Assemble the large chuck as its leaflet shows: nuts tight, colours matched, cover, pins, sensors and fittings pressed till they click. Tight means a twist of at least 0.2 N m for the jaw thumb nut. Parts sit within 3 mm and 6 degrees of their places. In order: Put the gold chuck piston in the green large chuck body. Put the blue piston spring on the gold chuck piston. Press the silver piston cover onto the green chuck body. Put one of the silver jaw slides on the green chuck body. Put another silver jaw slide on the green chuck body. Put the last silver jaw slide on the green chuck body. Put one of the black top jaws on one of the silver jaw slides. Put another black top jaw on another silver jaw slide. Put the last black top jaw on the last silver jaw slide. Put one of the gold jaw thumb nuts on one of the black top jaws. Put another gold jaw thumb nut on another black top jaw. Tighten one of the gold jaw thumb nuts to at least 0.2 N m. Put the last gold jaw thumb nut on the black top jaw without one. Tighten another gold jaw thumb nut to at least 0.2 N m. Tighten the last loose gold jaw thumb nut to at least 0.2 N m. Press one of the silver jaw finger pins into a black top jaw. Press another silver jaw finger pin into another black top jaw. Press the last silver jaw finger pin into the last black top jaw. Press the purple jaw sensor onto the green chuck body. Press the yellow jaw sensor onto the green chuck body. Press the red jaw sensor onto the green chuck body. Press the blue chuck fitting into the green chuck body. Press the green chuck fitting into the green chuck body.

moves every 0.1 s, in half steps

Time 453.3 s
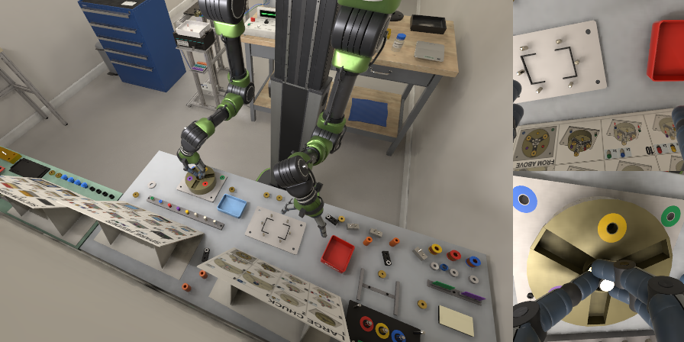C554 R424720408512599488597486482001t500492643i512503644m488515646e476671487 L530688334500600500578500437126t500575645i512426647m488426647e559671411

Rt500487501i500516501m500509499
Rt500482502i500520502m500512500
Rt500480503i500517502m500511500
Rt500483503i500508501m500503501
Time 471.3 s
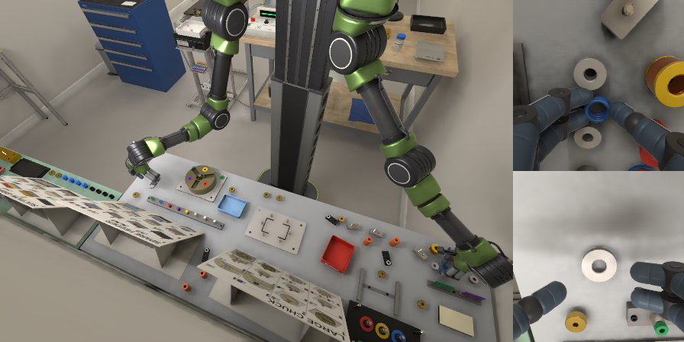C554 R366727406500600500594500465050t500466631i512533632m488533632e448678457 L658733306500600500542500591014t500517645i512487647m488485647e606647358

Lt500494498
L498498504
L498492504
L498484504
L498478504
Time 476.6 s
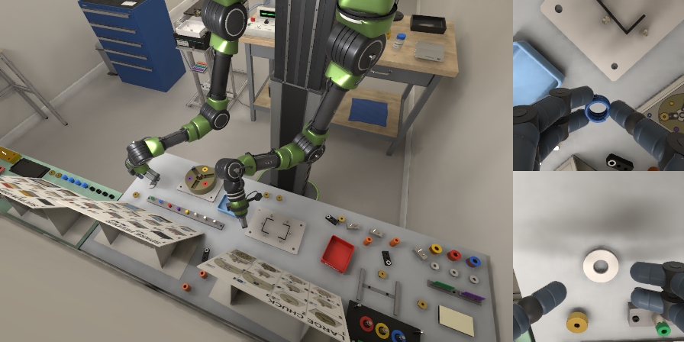C554 R366727407500600500594500465050t500466631i512533632m488533632e448678457 L474711350501600500526500403014t500518645i512487647m488485647e543680407

L398500580501536503500
L407502580500534500500
L414500579500532500500t500494498
L418500578500530500500i500504499m500506498
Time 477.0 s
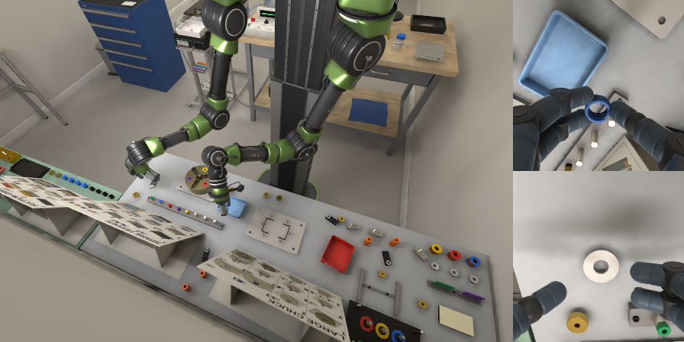C554 R365727407500600500594500465050t500466631i512533632m488533632e448678457 L458711363501600500507500400014t500517645i512487647m488485647e536678409

L420500579501528503500i500503499m500505498
L423502583501528503500t500496498i500502499
L424502585501528503500
L426504591502528501500m500505499
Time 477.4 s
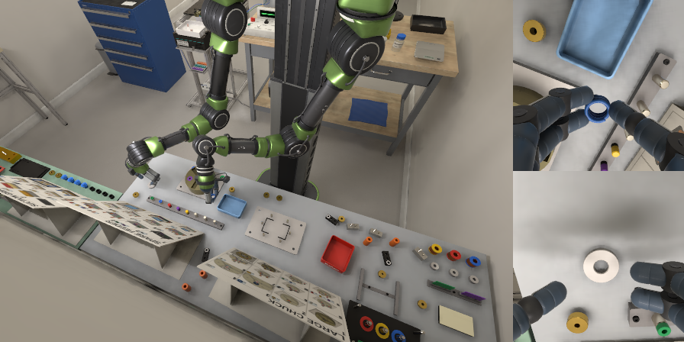C554 R365727407500600500594500465050t500466631i512533632m488533632e448678457 L445712376500600500490500400014t500518645i512487646m488485646e530676412

L428504594502526501500
L433504599502526501500
L436504602499526502500
L438502606500526500500
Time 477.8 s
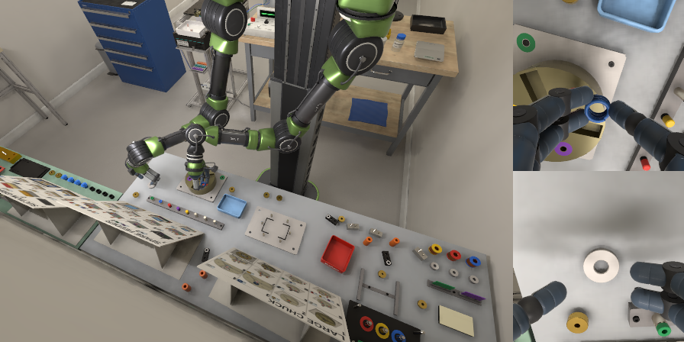C554 R365727407500600500594500465050t500466631i512533632m488533632e448678457 L433713393501600500475500403014t500517645i512487646m488485647e523673416

L442500603499524502500
L458500584502520501500
L475500557
L488500530502506501500
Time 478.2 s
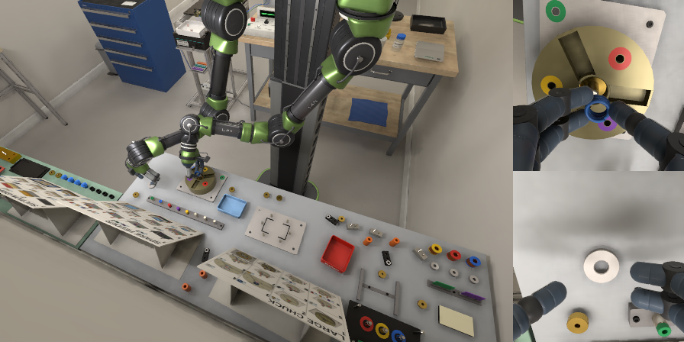C554 R365727407500600500594500465050t500466631i512533632m488533632e448678457 L425713406501600500465500406014t500517645i512487646m488485647e517670421

hold
hold
hold
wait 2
L504498500
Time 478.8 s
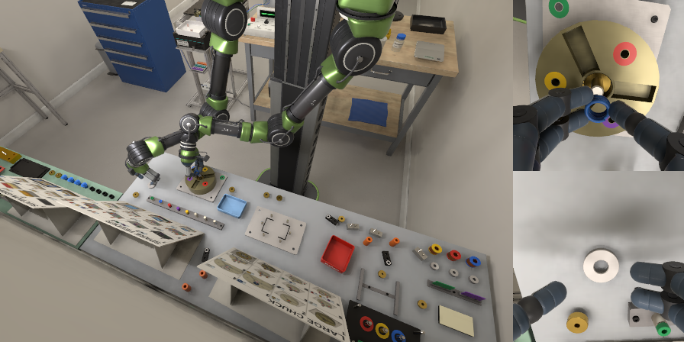C554 R365727407500600500594500465050t500466631i512533632m488533632e448678457 L425713407500600500465500406014t500517645i512487646m488485647e517670421

L507498499
hold
hold
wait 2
L502500501
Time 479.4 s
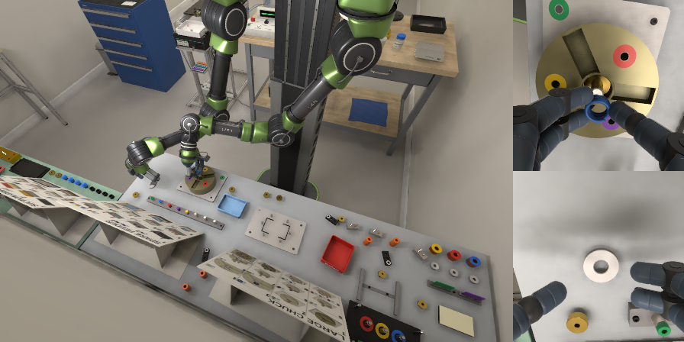C554 R365727407500600500594500465050t500466631i512533632m488533632e448678457 L426713406500600500465500406014t500517645i512487646m488485647e517670421

L504504502
L506506501
L506508501
L506508501
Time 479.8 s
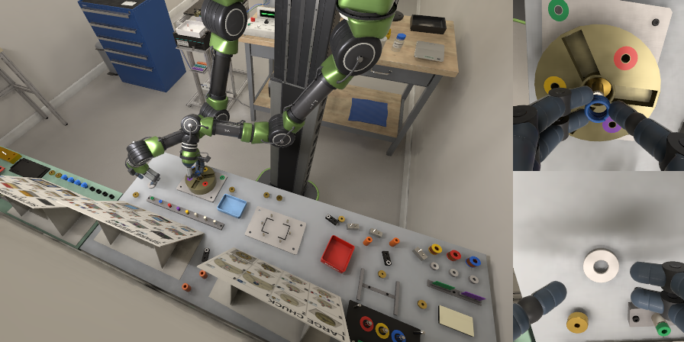C554 R365727407500600500594500465050t500466631i512533632m488533632e448678457 L426714406500600500465500406014t500517645i512487646m488485647e518670421

L506508501t500496500m500506498
L504510500
L504510502
L502510501
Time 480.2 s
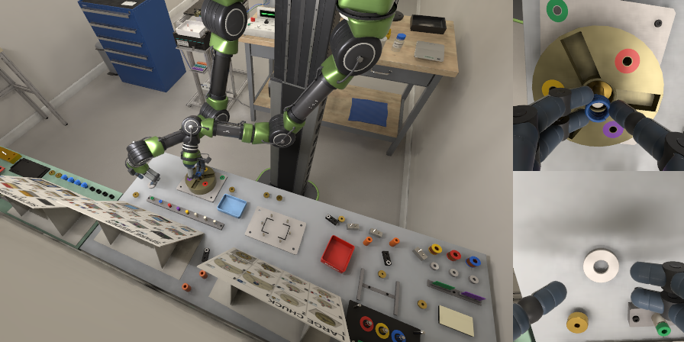C554 R365727407500600500594500465050t500466631i512533632m488533632e448678457 L426716406500600500465500406014t500518646i512487646m488485647e518670421

L504508502
L504508502
L504508502
L502508501
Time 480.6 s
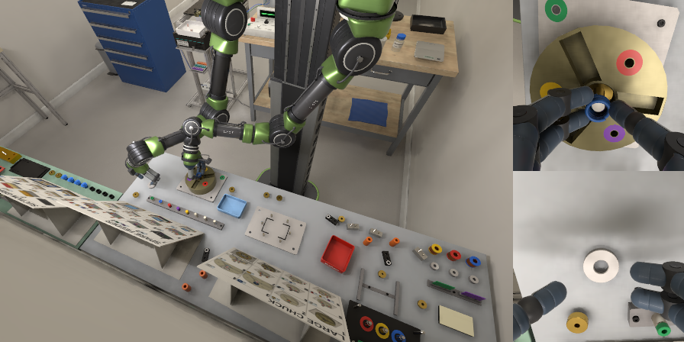C554 R366727407500600500594500465050t500466631i512533632m488533632e448678457 L426718407500600500465500406014t500518646i512487646m488486647e518671421

L503508499
L503508499
L503508499
hold
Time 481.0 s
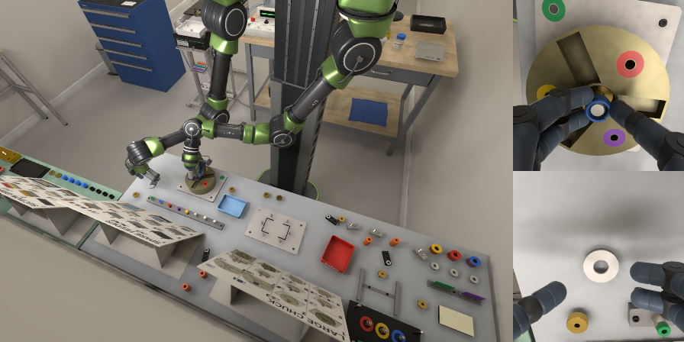C554 R365727407500600500594500465050t500466631i512533632m488533632e448678457 L426719406500600500465500406014t500518646i512487646m488486647e519671421

hold
L502500501
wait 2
Lt500495498i500501500
Lt500498499m500503499
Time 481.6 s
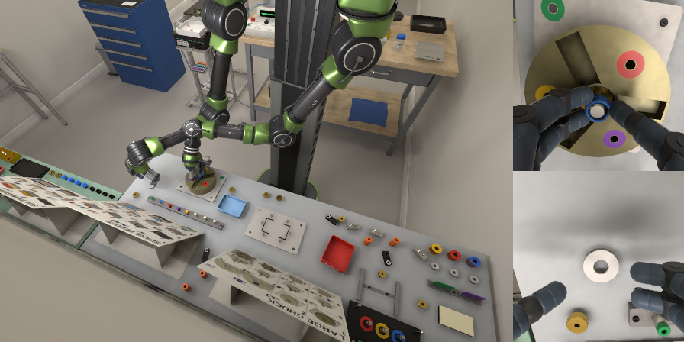C554 R365727407500600500594500465050t500466631i512533632m488533632e448678457 L426720406500600500465500406014t500518646i512487646m488486647e519671421

Lt500501500i500500499m500499500
Lt500502500i500499500m500498500
Lt500503500i500497500m500497500
Lt500504500i500496500m500496500
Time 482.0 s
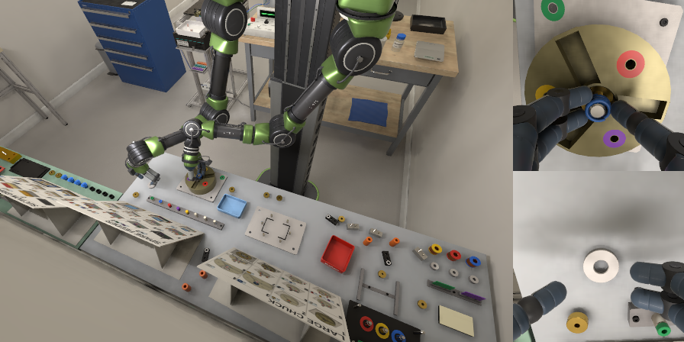C554 R365727407500600500594500465050t500466631i512533632m488533632e448678457 L426720406500600500465500406018t500520646i512486646m488483647e519671421

Lt500508500i500490500m500491500
Lt500505500
Li500493500
hold
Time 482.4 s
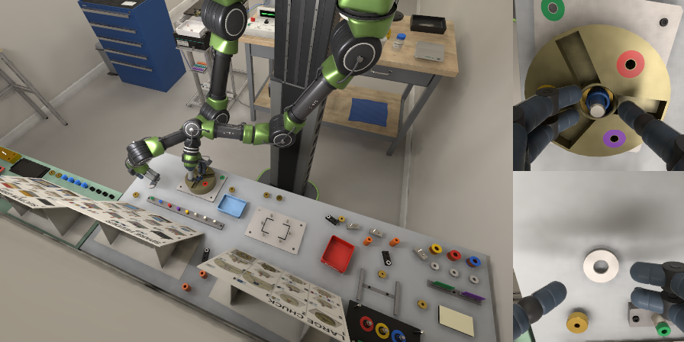C554 R365727407500600500594500465050t500466631i512533632m488533632e448678457 L426720406500600500465500406033t500526646i512477646m488475647e519671421

hold
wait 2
L504494502m500500499
L504488502
L504480502
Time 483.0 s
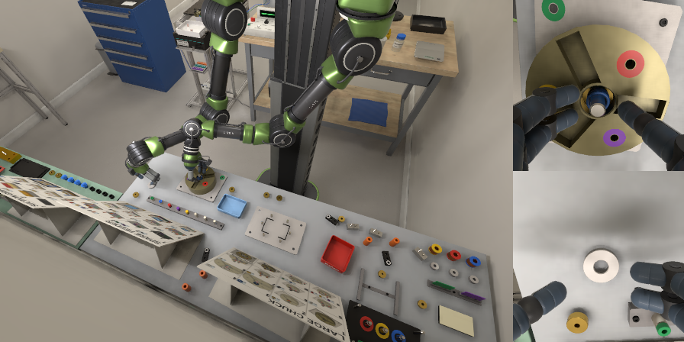C554 R365727407500600500594500465050t500466631i512533632m488533632e448678457 L426719406500600500465500406034t500526646i512475646m488475646e519671421

L504474502
L502466501
L502460501
L502464501
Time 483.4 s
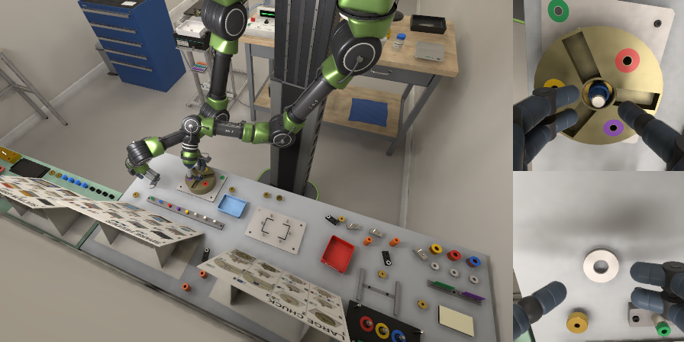C554 R365727407500600500594500465050t500466631i512533632m488533632e448678457 L426714407500600500465500406034t500526646i512475646m488475646e518670421

hold
hold
L503496499
hold
hold
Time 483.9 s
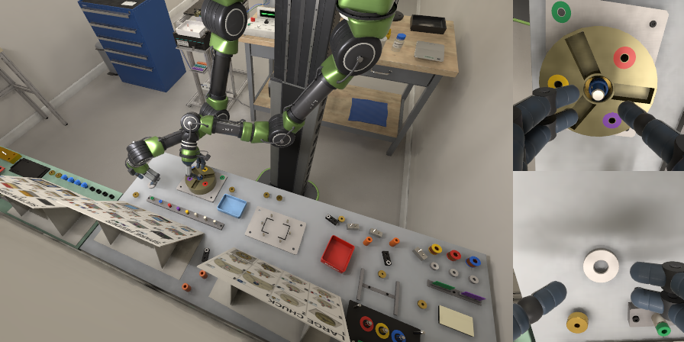C554 R365727407500600500594500465050t500466631i512533632m488533632e448678457 L426712406500600500465500406034t500526646i512475646m488475646e518670421

R502504501t500501500 L523496466499492502500
R504512502t500503499i500498499m500498499 L542496431499484502500
R504516502t500500499i500501500m500499500 L562496403499476502500
R504518500t500502499i500498499m500498499 L567496397502474501500
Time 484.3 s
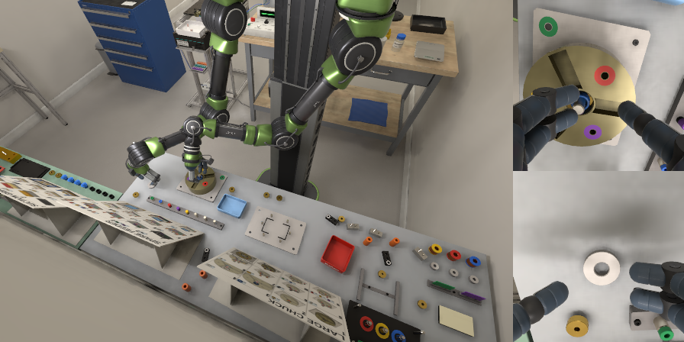C554 R365728407500600500594500465047t500468630i512532632m488532632e448678457 L431711398500600500472500404034t500526646i512475646m488475646e521672418

R504518500t500505498i500496499m500496499 L572496399500472500500
R502518501t500506498 L574496405500472500500
R502518501t500498500i500501500m500501500 L576496410498472499500
R502518501i500502500m500502500 L575496412500472500500
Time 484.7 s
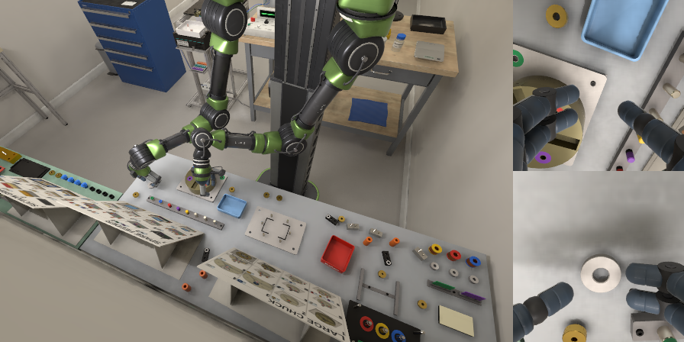C554 R366732407500600500594500465041t500471629i512529631m488529631e448678457 L443711381499600500487500401034t500526646i512475646m488475646e528675413

R502518501t500496501 L578498415500472500500
R502518501 L581496419500472500500
L590496419498470499500
L597496418499468497500
